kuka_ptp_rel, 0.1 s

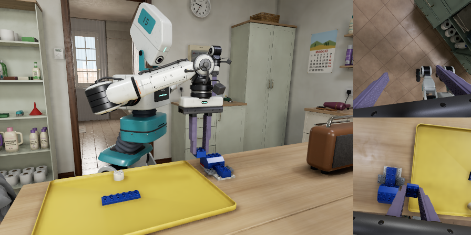R joints 94 69 -76 97 94 -108 80, 435 -406 94, 0 0 -100, -79 -62 0, 30. L joints 131 61 -96 106 -61 112 -121, 368 301 218, 0 -1 -100, 15 -99 1, 128. Torso joints 279. Base. Camera 570 -1048 315, -31 93 -18, 95 31 1

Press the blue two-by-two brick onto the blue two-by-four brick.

R: PTP_REL {A1 -0.04, A2 -3.01, A3 -0.05, A4 -3.59, A5 -0.98, A6 0.05, A7 -0.71}
R: GRIP(1.3)
